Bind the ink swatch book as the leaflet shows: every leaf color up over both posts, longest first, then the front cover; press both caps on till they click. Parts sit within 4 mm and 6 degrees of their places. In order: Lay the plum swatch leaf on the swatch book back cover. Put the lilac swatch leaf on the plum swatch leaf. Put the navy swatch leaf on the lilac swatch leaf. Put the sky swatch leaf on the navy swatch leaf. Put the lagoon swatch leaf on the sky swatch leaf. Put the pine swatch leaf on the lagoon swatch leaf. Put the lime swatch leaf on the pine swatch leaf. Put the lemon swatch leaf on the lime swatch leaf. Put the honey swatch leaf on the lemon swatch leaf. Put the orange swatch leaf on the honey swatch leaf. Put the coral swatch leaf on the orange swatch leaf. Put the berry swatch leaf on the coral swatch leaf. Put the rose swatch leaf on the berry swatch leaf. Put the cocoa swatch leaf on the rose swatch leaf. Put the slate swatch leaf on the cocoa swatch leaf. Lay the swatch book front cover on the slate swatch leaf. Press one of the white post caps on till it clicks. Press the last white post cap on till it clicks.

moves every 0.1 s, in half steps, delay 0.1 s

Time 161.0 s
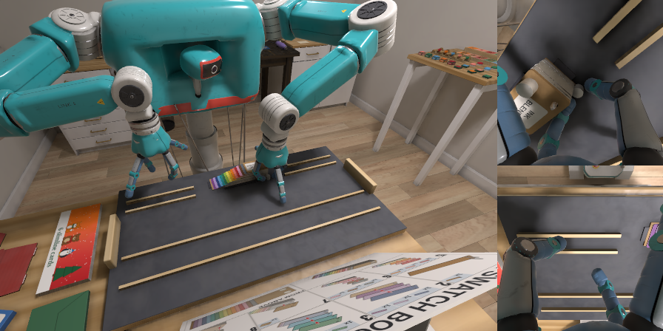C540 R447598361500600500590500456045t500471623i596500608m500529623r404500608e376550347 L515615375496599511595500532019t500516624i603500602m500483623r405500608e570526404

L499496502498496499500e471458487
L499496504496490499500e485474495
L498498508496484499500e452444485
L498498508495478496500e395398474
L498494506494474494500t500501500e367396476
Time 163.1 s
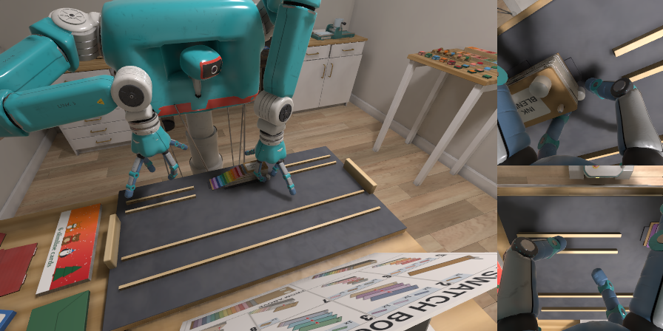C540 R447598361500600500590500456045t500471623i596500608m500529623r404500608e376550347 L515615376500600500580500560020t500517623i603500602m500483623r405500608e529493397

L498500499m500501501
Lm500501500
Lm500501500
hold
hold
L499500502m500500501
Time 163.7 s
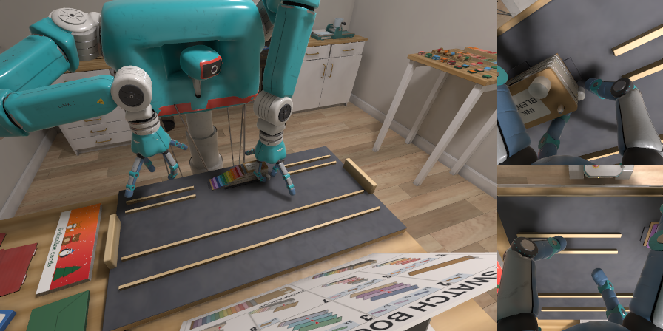C540 R447598361500600499590500456045t500471623i596500608m500529623r404500608e376550347 L515615376500600500581500559019t500517623i603500602m500484623r405500608e529494397

L499498502
Lm500499501
Lm500498501
hold
Lm500498500
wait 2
Lt500498500m500502500
Lm500502500
L499498502
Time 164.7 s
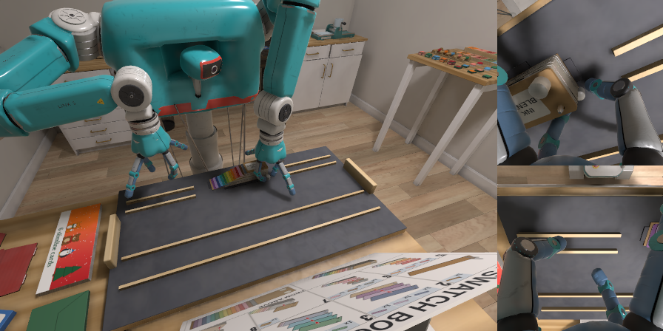C540 R447598361500600500590500456045t500471623i596500608m500529623r404500608e376550347 L515615376500600500581500559018t500516623i603500602m500484623r405500608e529493397

Lm500502500
Lt500499500
hold
hold
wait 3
L499496502
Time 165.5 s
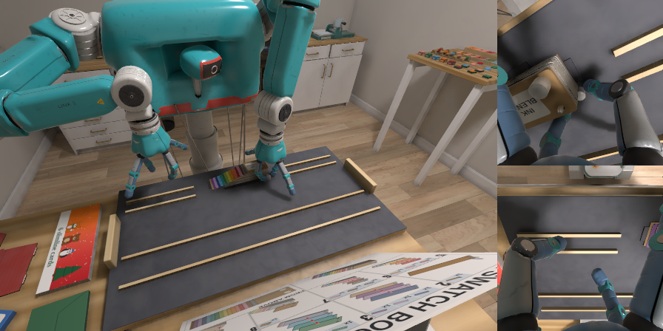C540 R447598361500600500590500456045t500471623i596500608m500529623r404500608e376550347 L515615376500600500581500559014t500515623i603500602m500486623r405500608e529493397

hold
hold
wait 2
Lt500497500m500502500
hold
hold
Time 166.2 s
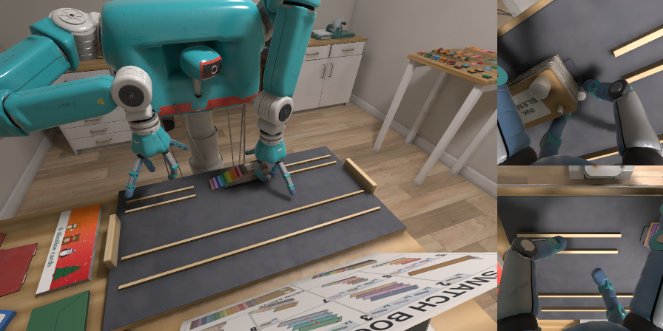C540 R447598361500600500590500456045t500471623i596500608m500529623r404500608e376550347 L515615376500600500581500559013t500514623i603500602m500487623r405500608e529493397

Lt500497500m500502500
hold
Lt500497500
Lt500497500m500502500
hold
Lt500496499m500502500
Lt500495498
Lt500494497
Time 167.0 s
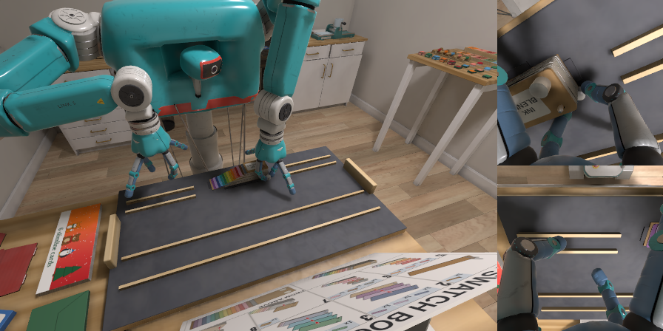C540 R447598361500600500590500456045t500471623i596500608m500529623r404500608e376550347 L515615376500600500581500559010t500511625i603500602m500487624r405500608e529493397

Lt500493496
Lt500495497
Lt500498499
Lm500502500
Lt500499499
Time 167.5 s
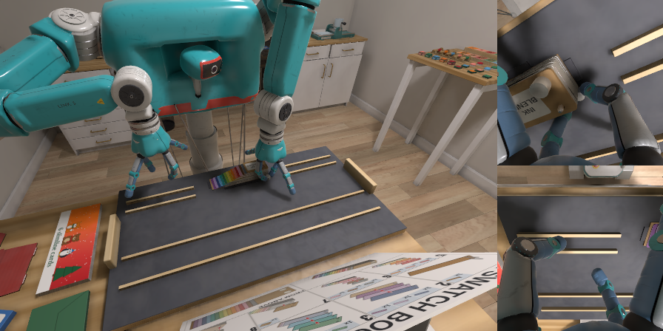C540 R447598361500600500590500456045t500471623i596500608m500529623r404500608e376550347 L515615376500600500581500559009t500509624i603500602m500487625r405500608e529493397

hold
Lt500498499
L499498502m500501500
hold
hold
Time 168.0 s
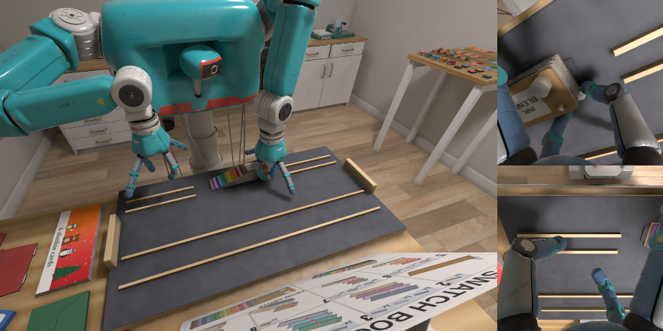C540 R447598361500600500590500456045t500471623i596500608m500529623r404500608e376550347 L515615376500600500581500559009t500511624i603500602m500488625r405500608e529493397

hold
hold
Lt500495498m500498500
hold
L500496500
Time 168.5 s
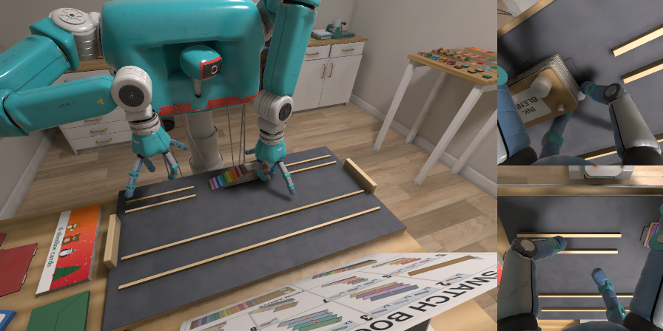C540 R447598361500600500590500456045t500471623i596500608m500529623r404500608e376550347 L515615376500600500580500559009t500510624i603500602m500487625r405500608e529493397

Lt500496499
hold
L499498502
Lm500500499
Lm500499500
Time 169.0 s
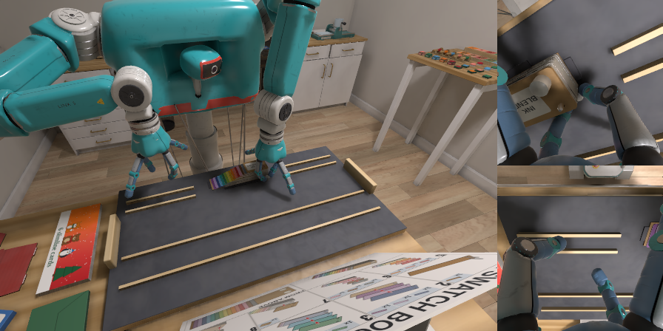C540 R447598361500600500590500456045t500471623i596500608m500529623r404500608e376550347 L515615376500600500580500559009t500507624i603500602m500484625r405500608e529493397

hold
hold
Lt500498499m500499500
hold
L499496502497500501500
L500496500496500505500m500499500
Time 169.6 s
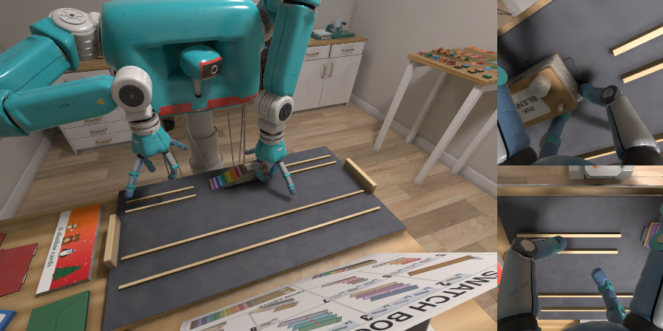C540 R447598361500600500590500456045t500471623i596500608m500529623r404500608e376550347 L515615376500600500580500559010t500507623i603500602m500483625r405500608e529493397

L500494500496500507500
hold
hold
hold
hold
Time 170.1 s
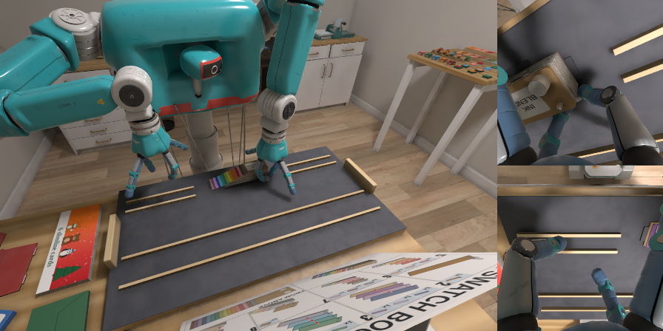C540 R447598361500600500590500456045t500471623i596500608m500529623r404500608e376550347 L515615376496600498580504559010t500505623i603500602m500482625r405500608e531493397

Lt500501500m500503500
hold
hold
Lt500501501
hold
hold
Lm500502500
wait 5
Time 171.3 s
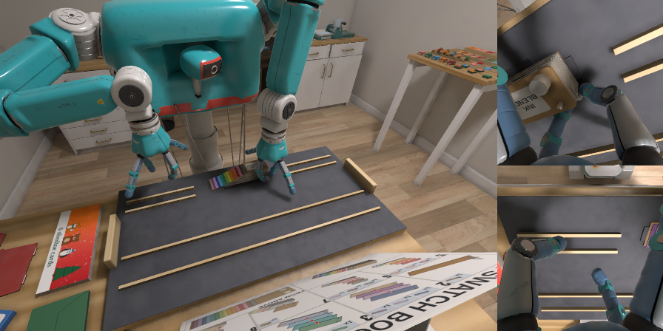C540 R447598361500600500590500456045t500471623i596500608m500529623r404500608e376550347 L515614376497600498580504559011t500508624i603500602m500483626r405500608e531493397

hold
L500498500
L501498498
L504498493
L505496485
L505496478e507506498
L506498475e506508495
L504498472e512512495
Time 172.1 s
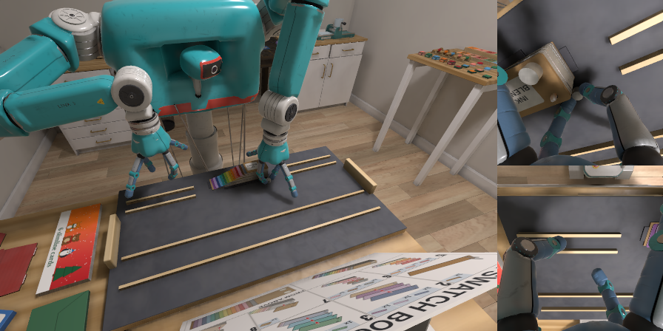C540 R447598361500600500590500456045t500471623i596500608m500529623r404500608e376550347 L516615373496600498580504559011t500508624i603500602m500484626r405500608e533494397

L504496474e516512496
L502496480e511510497
L498496485e507508498
L499498491t500499499
L499498496498500499500i499500501
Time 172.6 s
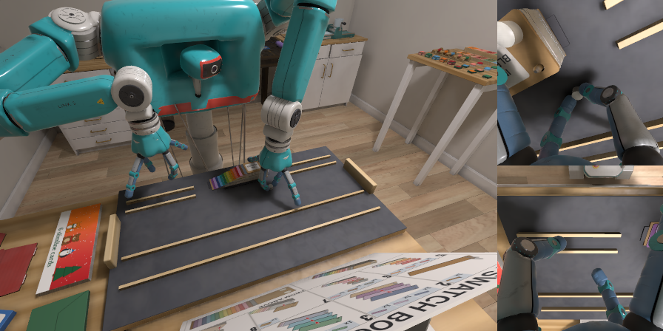C540 R447598361500600500590500456045t500471623i596500608m500529623r404500608e376550347 L517615366497600498580504559010t500508624i603500601m500484626r405500608e536496396

R499498502 L499498502500500500500
hold
Li499500502
L499496502
Li499500501
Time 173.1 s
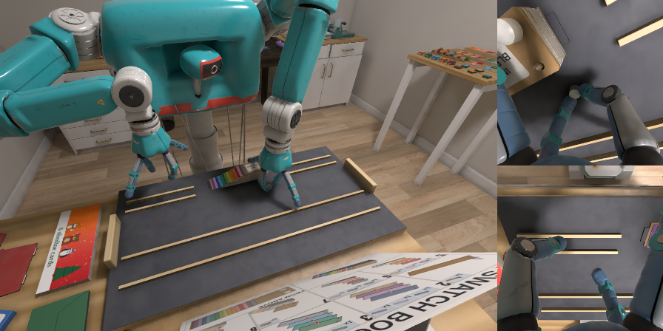C540 R447598361500600500590500456045t500471623i596500608m500529623r404500608e376550347 L517615366496600498581504559009t500507623i602500602m500485626r405500608e536497396

Li501500499
hold
hold
Li500500501
hold
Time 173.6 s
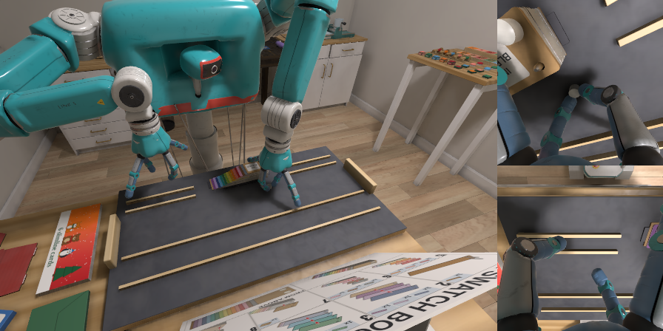C540 R447598361500600500590500456045t500471623i596500608m500529623r404500608e376550347 L517615366496600498581504559008t500507623i603500601m500485626r405500608e536497396

Li495500505r498500498
L503496499
L504492495
L504484495
L502472494i497500502r497500498
